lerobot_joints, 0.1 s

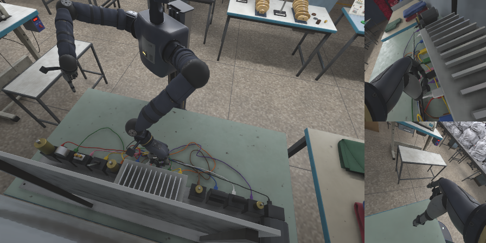R joints 110 22 -117 94 -91 103 -15, 544 -179 142, 16 -1 -99, -10 -99 0, 72, tips 15 -13 123, 15 105 124, 6 44 74, -10 40 66, -21 39 59. L joints -42 132 10 105 -91 79 -9, 442 510 97, 21 16 -97, 63 -78 0, 0, tips 17 -36 106, 19 -52 107, 6 -44 71, -10 -40 63, -21 -39 57. Torso joints 650. Base. Camera 583 766 862, -41 -40 -82, -75 66 5
{"right_j1.pos": 110.2, "right_j2.pos": 21.6, "right_j3.pos": -116.8, "right_j4.pos": 94.2, "right_j5.pos": -90.7, "right_j6.pos": 103.4, "right_j7.pos": -15.1, "right_grip.pos": 75, "right_thumb_x.pos": 15.3, "right_thumb_y.pos": -12.6, "right_thumb_z.pos": 122.8, "right_index_x.pos": 14.8, "right_index_y.pos": 105.3, "right_index_z.pos": 123.8, "right_middle_x.pos": 6.1, "right_middle_y.pos": 43.5, "right_middle_z.pos": 74.0, "right_ring_x.pos": -10.1, "right_ring_y.pos": 40.3, "right_ring_z.pos": 66.0, "right_little_x.pos": -21.1, "right_little_y.pos": 39.0, "right_little_z.pos": 59.5, "left_j1.pos": -41.9, "left_j2.pos": 132.2, "left_j3.pos": 9.7, "left_j4.pos": 104.9, "left_j5.pos": -90.6, "left_j6.pos": 78.6, "left_j7.pos": -8.7, "left_grip.pos": 0, "left_thumb_x.pos": 17.2, "left_thumb_y.pos": -36.2, "left_thumb_z.pos": 105.6, "left_index_x.pos": 19.1, "left_index_y.pos": -52.5, "left_index_z.pos": 107.1, "left_middle_x.pos": 6.0, "left_middle_y.pos": -43.7, "left_middle_z.pos": 70.7, "left_ring_x.pos": -9.6, "left_ring_y.pos": -39.9, "left_ring_z.pos": 62.9, "left_little_x.pos": -20.8, "left_little_y.pos": -39.1, "left_little_z.pos": 56.6, "t1.pos": 649.7, "forward.pos": 0.0, "left.pos": 0.0, "turn_left.pos": 0.0}

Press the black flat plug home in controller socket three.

{"right_j1.pos": 110.1, "right_j2.pos": 21.5, "right_j3.pos": -116.8, "right_j4.pos": 94.1, "right_j5.pos": -90.7, "right_j6.pos": 103.4, "right_j7.pos": -15.2, "right_grip.pos": 74, "right_thumb_x.pos": 15.4, "right_thumb_y.pos": -12.6, "right_thumb_z.pos": 122.8, "right_index_x.pos": 14.8, "right_index_y.pos": 105.3, "right_index_z.pos": 123.8, "right_middle_x.pos": 6.1, "right_middle_y.pos": 43.5, "right_middle_z.pos": 74.1, "right_ring_x.pos": -10.1, "right_ring_y.pos": 40.3, "right_ring_z.pos": 65.9, "right_little_x.pos": -20.6, "right_little_y.pos": 38.6, "right_little_z.pos": 58.8, "left_j1.pos": -42.2, "left_j2.pos": 132.3, "left_j3.pos": 9.8, "left_j4.pos": 104.4, "left_j5.pos": -90.8, "left_j6.pos": 78.3, "left_j7.pos": -9.3, "left_grip.pos": 0, "left_thumb_x.pos": 18.2, "left_thumb_y.pos": -44.7, "left_thumb_z.pos": 101.4, "left_index_x.pos": 20.5, "left_index_y.pos": -44.7, "left_index_z.pos": 102.7, "left_middle_x.pos": 6.0, "left_middle_y.pos": -43.7, "left_middle_z.pos": 68.4, "left_ring_x.pos": -9.7, "left_ring_y.pos": -40.0, "left_ring_z.pos": 60.6, "left_little_x.pos": -20.3, "left_little_y.pos": -40.0, "left_little_z.pos": 54.7, "t1.pos": 649.8, "forward.pos": 0.0, "left.pos": 0.0, "turn_left.pos": 0.0}
